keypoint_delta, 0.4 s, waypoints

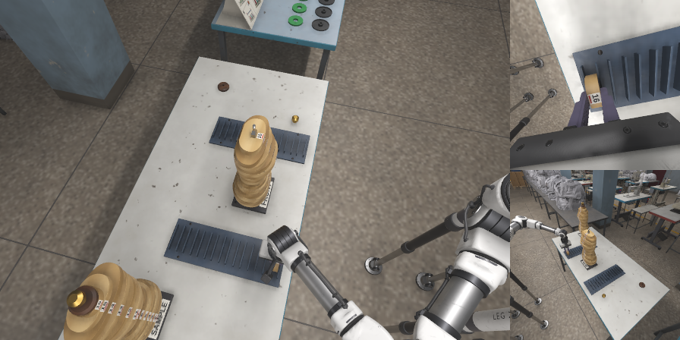R 77 997 218, 0 100 1, -97 0 25, 20. Base. Camera 1057, 1 88 48, 100 -1 0

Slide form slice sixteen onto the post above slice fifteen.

R523357507381486515423469500
